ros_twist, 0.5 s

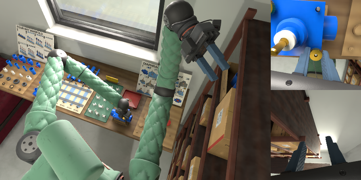R 423 -305 1091, -63 -76 -13, 4 -19 98, 40. L 582 99 113, 0 0 -100, -9 -100 0, 24. Base. Camera 46 -250 1482, 49 23 -84, 44 -90 1

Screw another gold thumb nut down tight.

right_twist: {linear: {x: 0.000, y: 0.000, z: 0.000}, angular: {x: 0.00, y: 0.00, z: 0.00}}
right_gripper: {position: 0.040}
left_twist: {linear: {x: -0.001, y: -0.001, z: 0.000}, angular: {x: 0.01, y: -0.01, z: -1.68}}
left_gripper: {position: 0.015}
cmd_vel: {linear: {x: 0.000, y: 0.000}, angular: {z: 0.000}}
